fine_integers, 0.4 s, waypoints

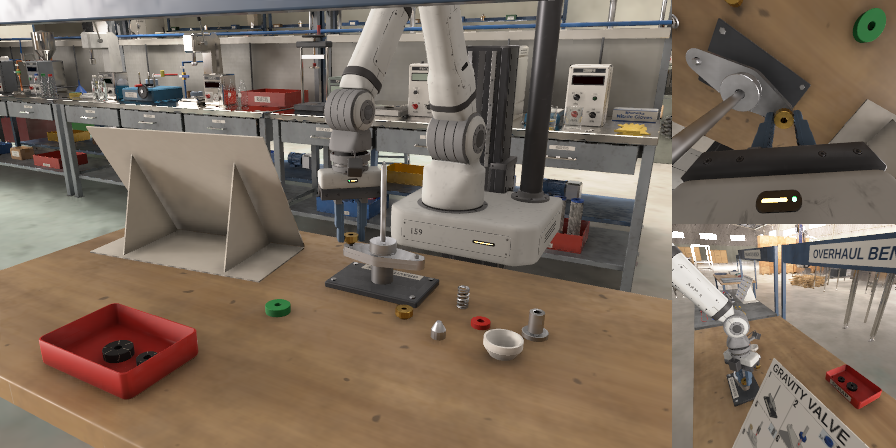R 458 -51 89, 0 0 -100, 64 -77 0, 27. Base. Camera 1275 421 420, -81 -50 -31, -52 85 -1
45784,-5103,8908,-29496,-10763,14,2662,0,0,0

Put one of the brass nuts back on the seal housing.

45793,-5101,8888,-29490,-10800,6,4162,19,3,-3
